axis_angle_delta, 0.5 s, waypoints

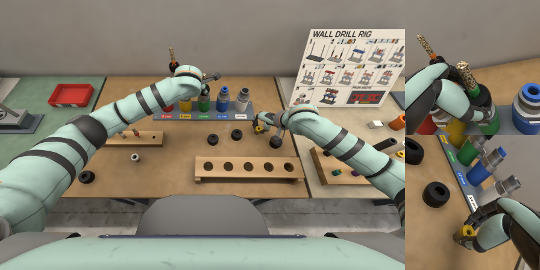R 445 -227 837, 0 0 -100, 87 50 0, 17, tips 13 24 105, 20 53 105, 6 55 105. L 575 -5 925, 19 -42 -89, -91 -41 0, 38, tips 15 -12 104, 20 -61 105, 5 -63 105. Base. Head 0 56. Camera 106 -1 1395, 48 0 -87, 0 -100 0

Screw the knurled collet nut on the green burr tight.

right position: 0.0 -0.1 0.0; gripper: 0.2; thumb: 0.2 1.6 -0.5; index: -0.1 -0.6 -0.1; middle: 0.0 -0.9 -0.4
left position: 0.2 0.1 0.0; rotation: -0.01 0.01 -1.00 54.5; gripper: 2.2; thumb: -0.3 -1.3 -0.2; index: -0.1 0.9 -0.2; middle: 0.0 0.8 -0.2
base: 0.0 0.0 0.0
